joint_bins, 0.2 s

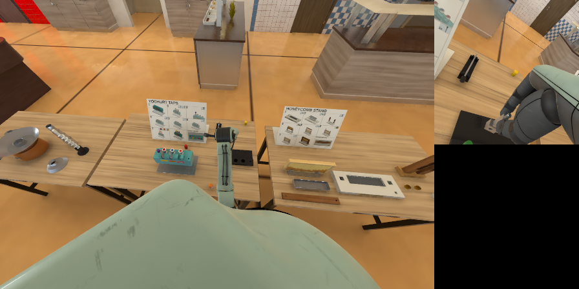R joints -54 13 109 -14 -86 20, 435 436 180, 2 1 -100, 86 51 2, 0, tips 19 43 148, 22 68 150, 8 53 76, -14 51 67. Torso joints 733. Base. Head 53 55. Camera 73 58 902, 34 46 -82, 80 -60 0

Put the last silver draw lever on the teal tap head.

126 127 137 144 125 105 0 128 128 128 128 128 128 128 128 128 128 128 128 128 128 128 128 128 128
